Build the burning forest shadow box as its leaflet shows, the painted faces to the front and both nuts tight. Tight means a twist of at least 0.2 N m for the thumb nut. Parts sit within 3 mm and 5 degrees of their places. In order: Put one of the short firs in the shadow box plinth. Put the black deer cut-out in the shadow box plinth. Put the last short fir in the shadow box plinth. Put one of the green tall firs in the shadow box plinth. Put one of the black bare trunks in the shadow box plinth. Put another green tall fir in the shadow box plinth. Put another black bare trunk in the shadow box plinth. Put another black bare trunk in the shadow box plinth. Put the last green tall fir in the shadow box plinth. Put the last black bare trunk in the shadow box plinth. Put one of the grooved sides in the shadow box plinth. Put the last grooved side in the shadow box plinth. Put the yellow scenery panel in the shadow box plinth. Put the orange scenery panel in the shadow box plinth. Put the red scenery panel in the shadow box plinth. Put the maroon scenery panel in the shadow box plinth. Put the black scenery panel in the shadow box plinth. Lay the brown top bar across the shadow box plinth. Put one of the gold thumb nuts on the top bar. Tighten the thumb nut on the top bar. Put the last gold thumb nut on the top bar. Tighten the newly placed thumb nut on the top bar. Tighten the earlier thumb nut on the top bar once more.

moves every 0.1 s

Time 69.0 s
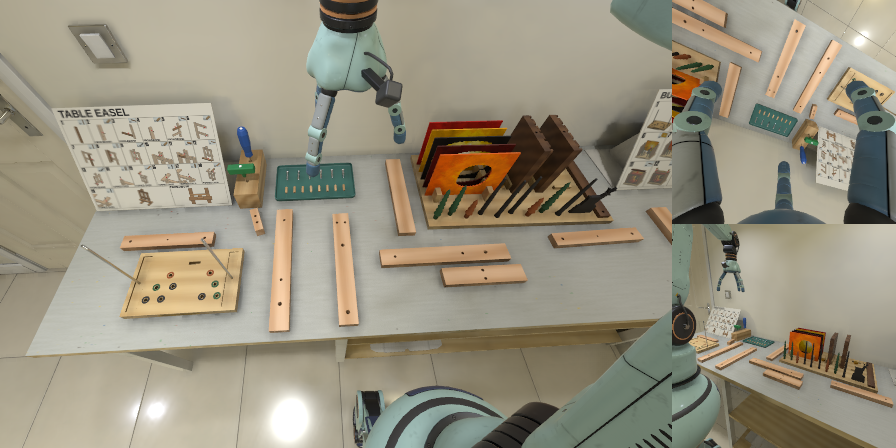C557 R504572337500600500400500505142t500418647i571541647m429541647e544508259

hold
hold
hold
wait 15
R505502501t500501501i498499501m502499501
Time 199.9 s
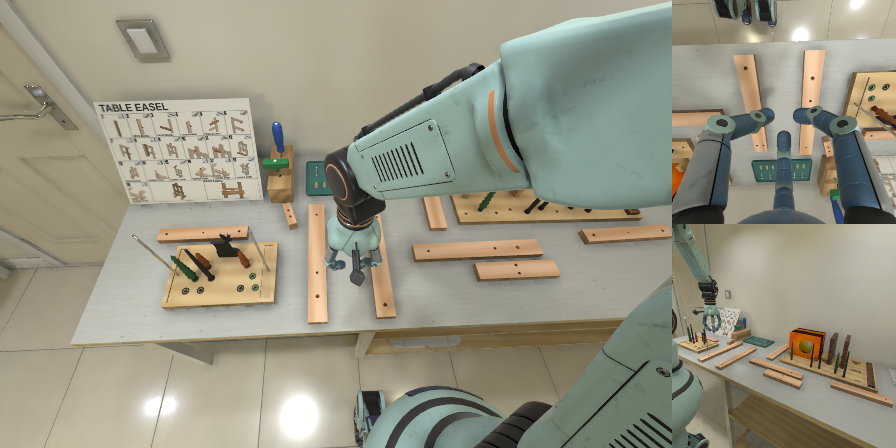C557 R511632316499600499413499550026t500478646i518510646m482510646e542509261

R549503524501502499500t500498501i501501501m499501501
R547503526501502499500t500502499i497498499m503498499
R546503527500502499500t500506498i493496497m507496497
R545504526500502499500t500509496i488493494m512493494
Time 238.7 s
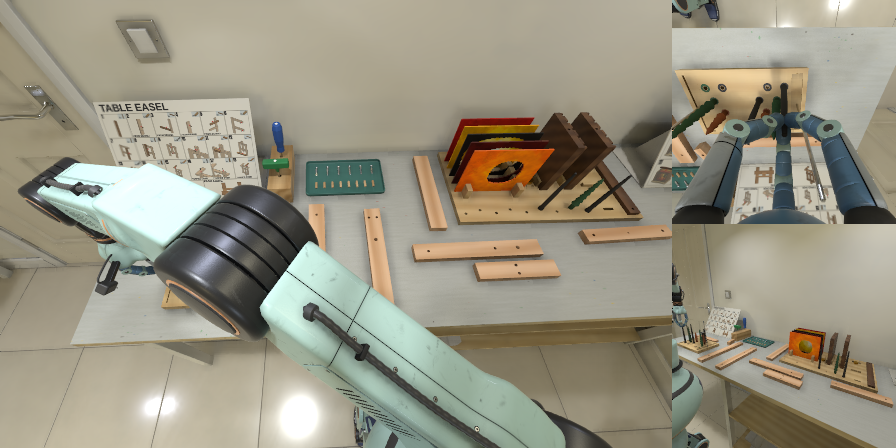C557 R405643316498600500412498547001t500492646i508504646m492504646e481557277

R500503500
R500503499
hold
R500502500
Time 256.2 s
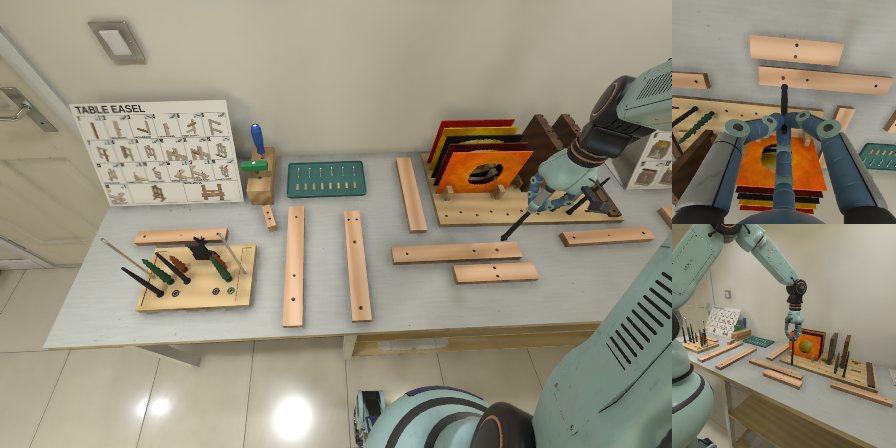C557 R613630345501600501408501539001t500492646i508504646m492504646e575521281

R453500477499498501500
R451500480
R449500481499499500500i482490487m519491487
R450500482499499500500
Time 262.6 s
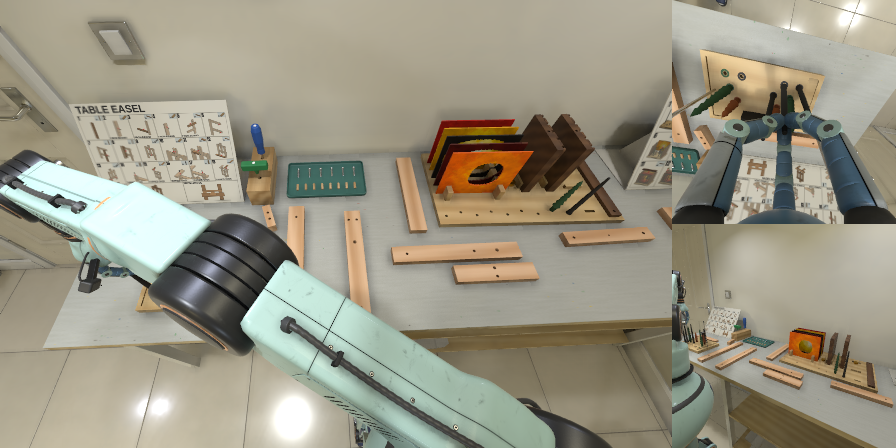C557 R398638314500600500404500528001t500492645i507504646m493505646e475565275

R499501500
R499503500
R499504500
R500504500
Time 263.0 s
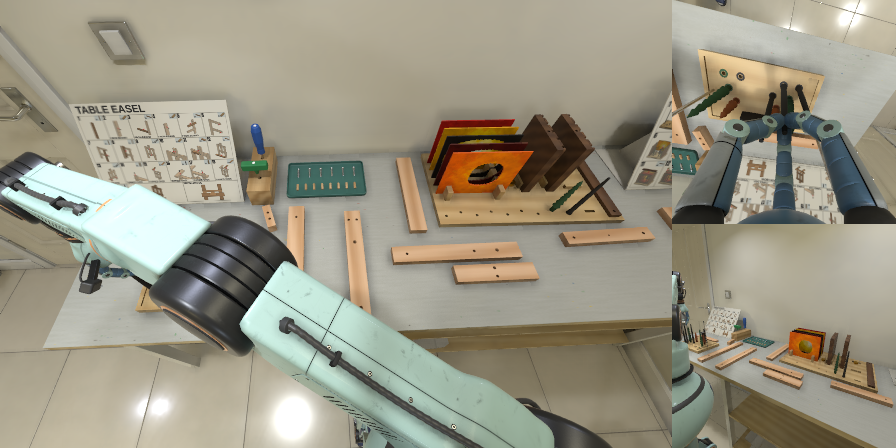C557 R398639314500600500404500528001t500492645i507504646m493505646e475566275

R500503499t500512493m519489487
R500503499
R499503500
R500503500
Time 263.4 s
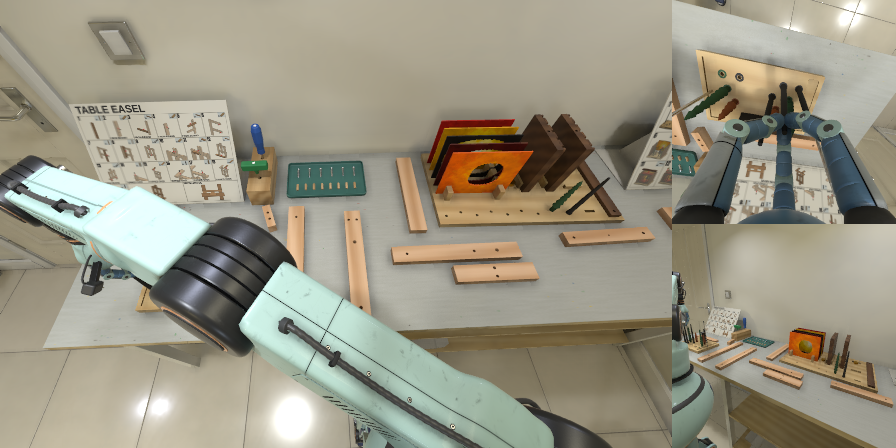C557 R398640314500600500404500528001t500492645i507504646m493504646e475567275

R500503500
R500502500
R500502500
R500503500
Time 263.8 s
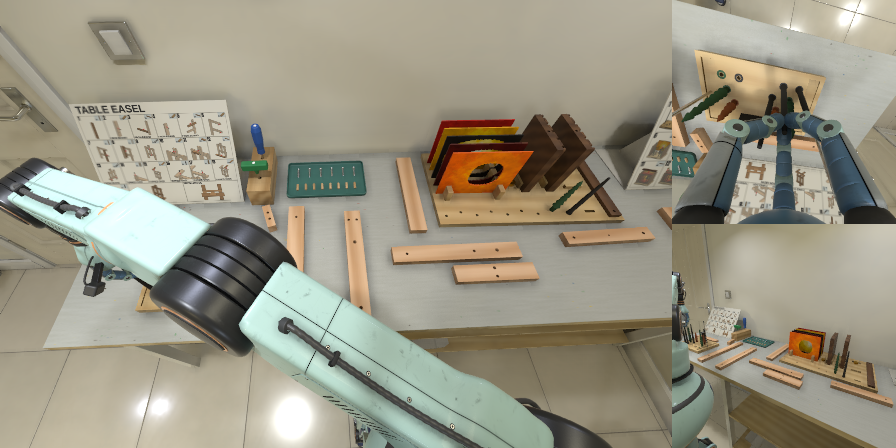C557 R398641314500600500404500528001t500492645i507504646m493504646e475567275

R500503500
R500503500
R500503500
hold
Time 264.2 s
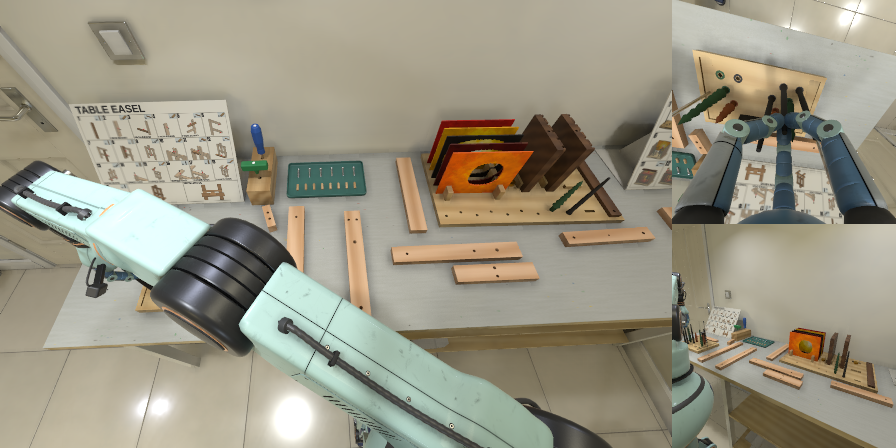C557 R398642314500600500404500528001t500492645i507504646m493504646e475567276

R500501501
hold
R500501500
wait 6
Rt500508496i488494493m512493493
Rt500501499i498499499m502499499
R500500500t500498500i501501500m499501500
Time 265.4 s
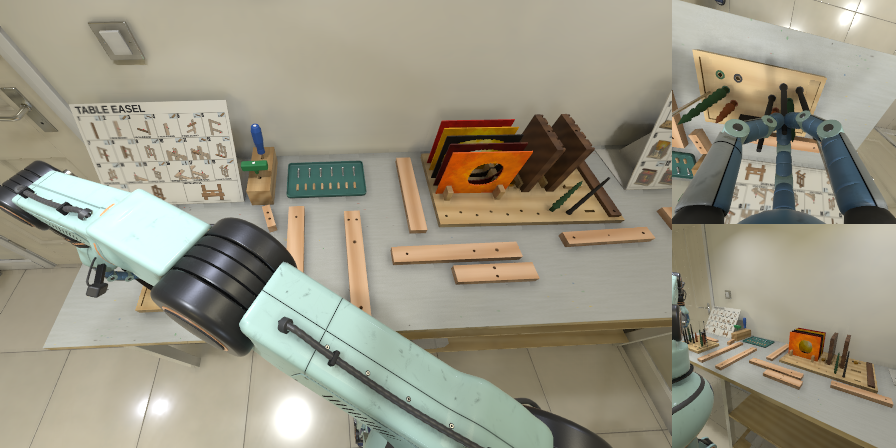C557 R398642314500600500404500528002t500491646i508504646m492504646e475567276

Rt500496500i503502500m497502500
Rt500492500i507504500m493504500
Rt500489500i510506500m490506500
Rt500492500i507504500m493504500
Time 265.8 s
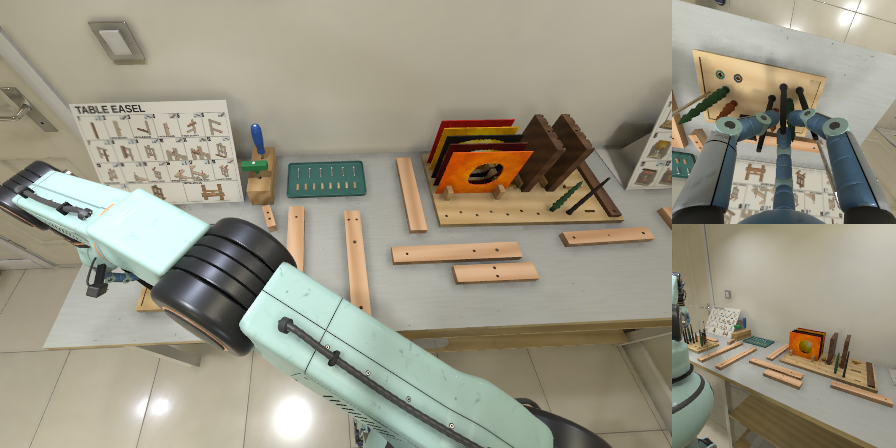C557 R398643314500600500404500528016t500483646i514508646m486508646e475567276

Rt500496501i504502501
hold
hold
hold
R501495502
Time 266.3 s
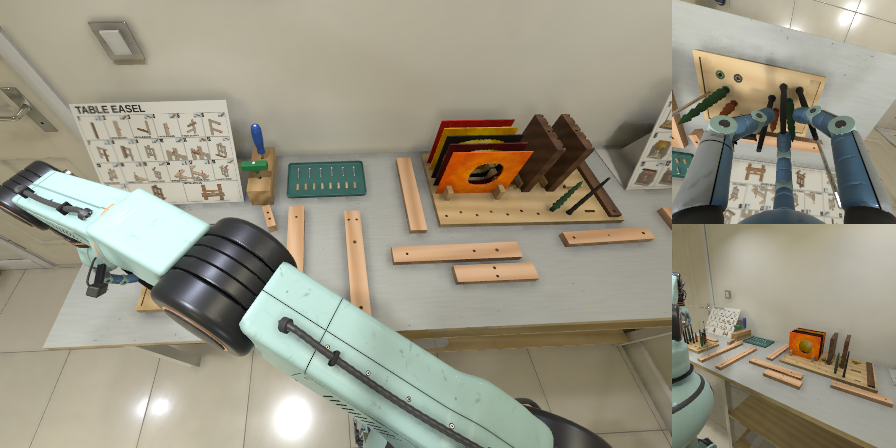C557 R398642314500600500404500528025t500479647i518510647m482510646e475567276

R502488503
R502479501
R502474496
R505474487
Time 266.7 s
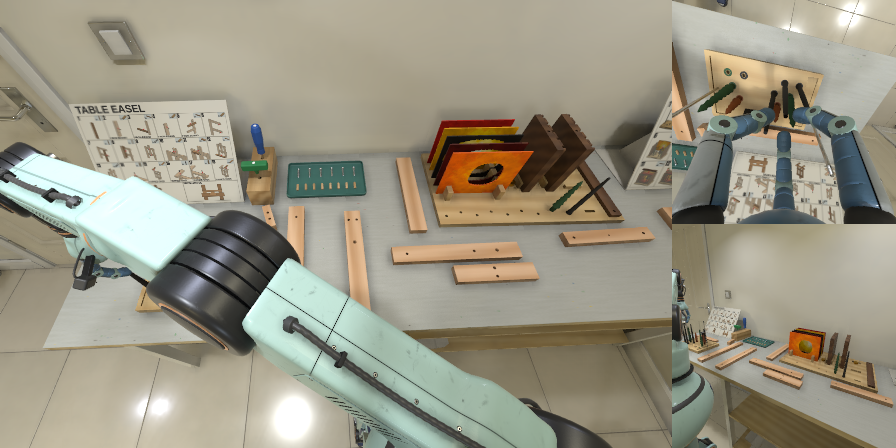C557 R399633313500600500404500528025t500479647i518510647m482510646e476564275

R512478477
R522486470
R531493469499501500500
R539497479499505499500
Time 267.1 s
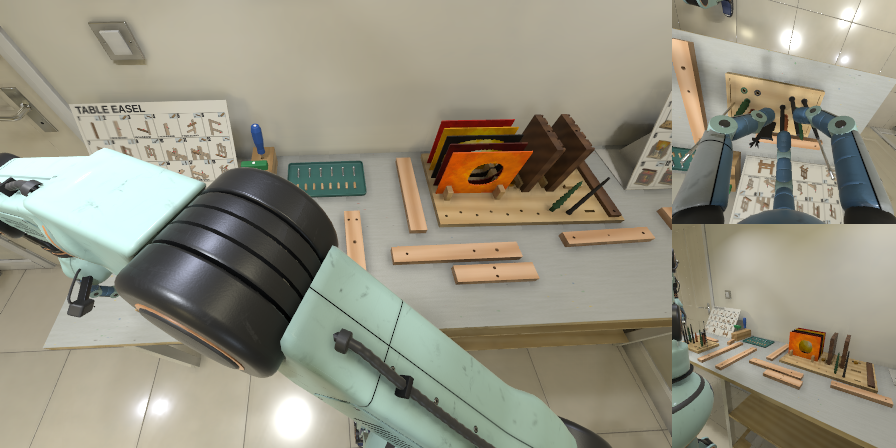C557 R409628301500600500404500529025t500479647i518510647m482510646e485544269

R546498491500509499500
R552499500500511500500
R554500505499511500500
R554501506499510499500
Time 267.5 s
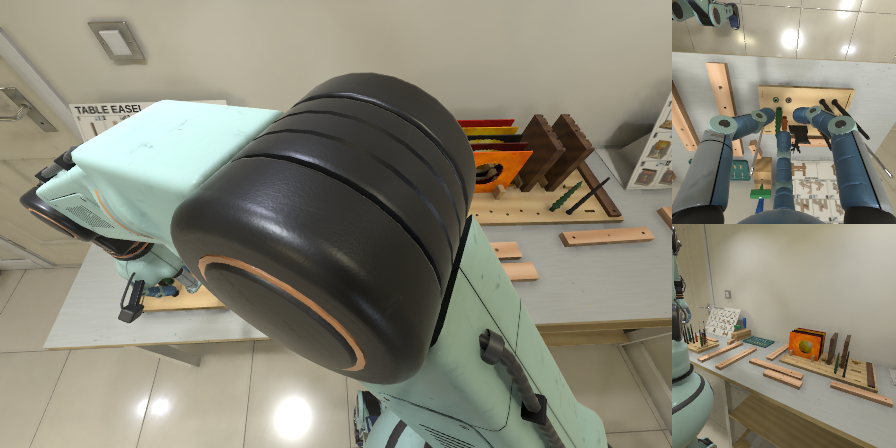C557 R431628301499600500410499544025t500479647i518510647m482510646e500528267

R554501505500510499500
R555500505500511499500
R555499506500511499500
R554500506500511499500
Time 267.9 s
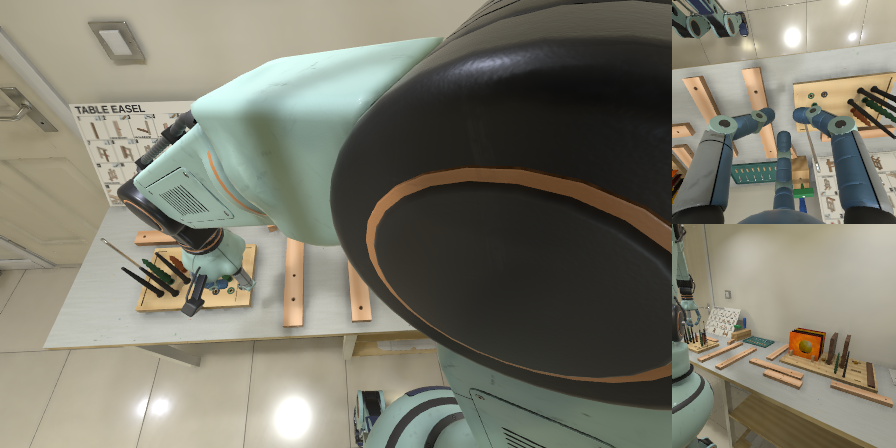C557 R453628303499600500417499556025t500479647i518510647m482510646e516518265

R552500505500511499500
R552500504500511499500
R550500504500510499500
R550500507500509499500
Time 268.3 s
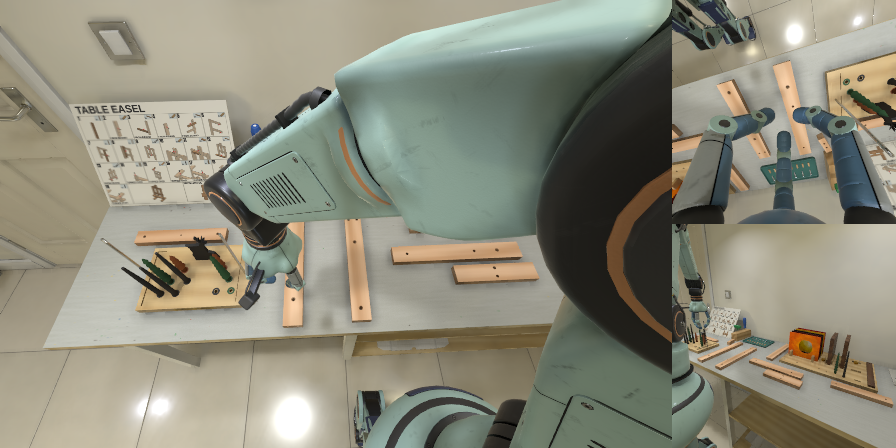C557 R478628305499600500429499570025t500479647i518510647m482510646e530512262

R550500510500509499500
R549500513499507499500
R549500517500506499500
R549502521500505499500
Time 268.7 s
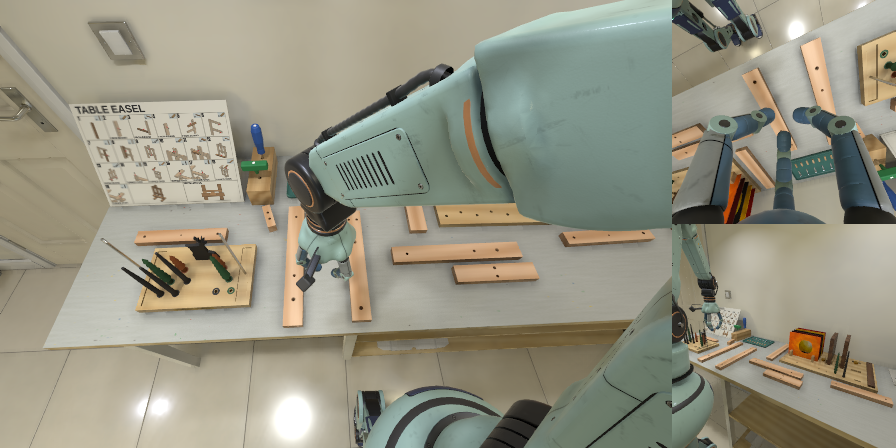C557 R497628310499600500436500577025t500479647i518510647m482510646e540509259

R550503522500505499500
R550502521500505499500
R550502519500505499500
R549502519501505499500
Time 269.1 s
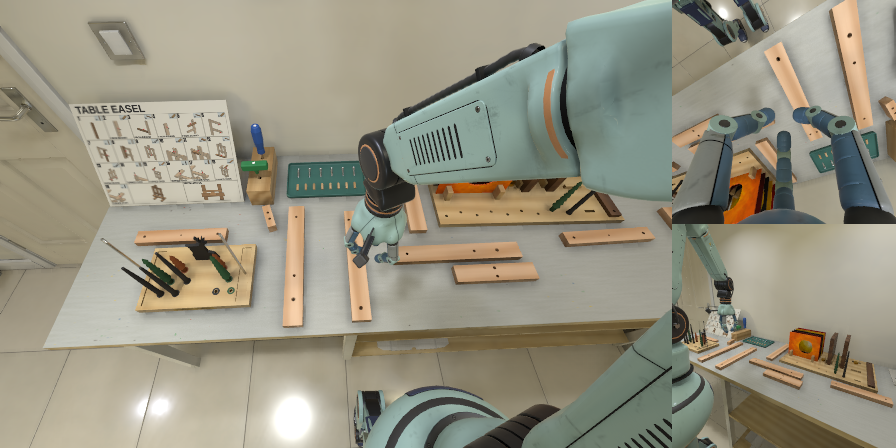C557 R521629319499600499443500582025t500479647i518510647m482510646e546508259

R549502520501505499500
R549501521500505499500
R550500522500505499500
R550501522500505498500
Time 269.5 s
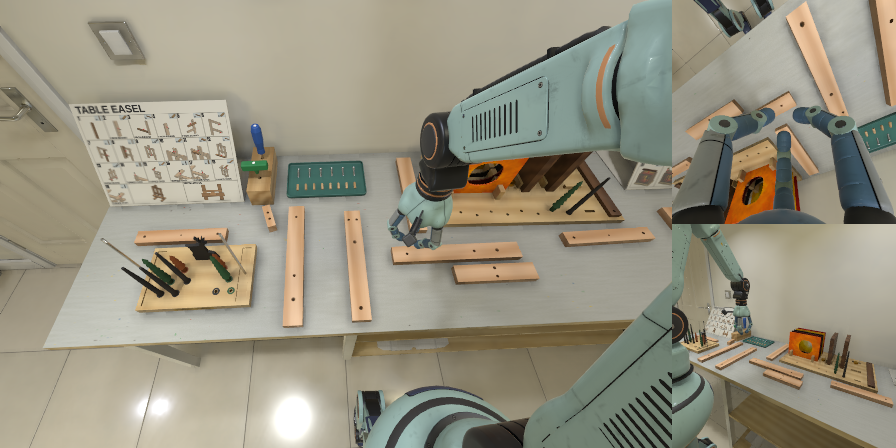C557 R540630326499600499448500586025t500479647i518510647m482510646e550509262

R551502521501505498500
R551502521501505499500
R550502522500505499500
R550501523500505499500
